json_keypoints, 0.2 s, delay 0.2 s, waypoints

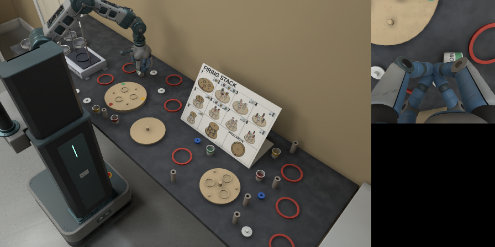R -31 -556 831, 0 0 -100, 48 -88 0, 3, tips 0 -11 155, 10 0 155, 0 11 156, -10 0 155. Base. Camera -1166 253 1907, 47 -48 -74, -71 -71 0
{"arm": {"points": [-30.4, -556.1, 951.4, -36.1, -545.5, 831.5, -25.1, -565.5, 831.4], "thumb": [0.0, -11.2, 155.2], "index": [9.7, 0.0, 155.3], "middle": [0.0, 10.7, 155.6], "ring": [-9.8, 0.0, 155.1]}, "base": [0.0, 0.0, 0.000]}

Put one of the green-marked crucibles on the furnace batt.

{"arm": {"points": [5.5, -565.5, 973.8, -15.7, -526.2, 853.8, 28.1, -604.2, 853.8], "thumb": [0.0, -44.6, 157.2], "index": [45.5, 0.0, 157.8], "middle": [0.0, 45.5, 158.0], "ring": [-45.6, 0.0, 157.7]}, "base": [0.3, 0.0, 0.000]}
